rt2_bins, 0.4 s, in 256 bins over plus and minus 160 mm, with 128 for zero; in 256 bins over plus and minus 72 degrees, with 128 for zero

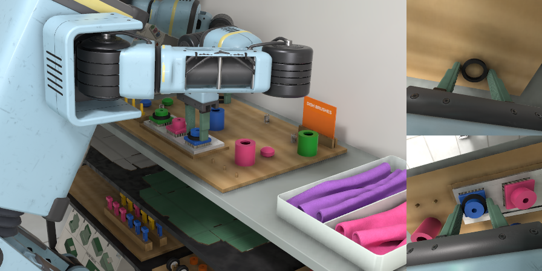R 379 -82 58, 0 1 -100, 0 100 1, 46. L 639 176 25, 1 -1 -100, 1 100 -1, 53. Base. Camera -385 -1217 612, 52 76 -38, 82 -57 0

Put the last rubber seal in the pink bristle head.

0 128 128 128 128 128 128 112 128 128 128 128 128 128 160 128 128 128
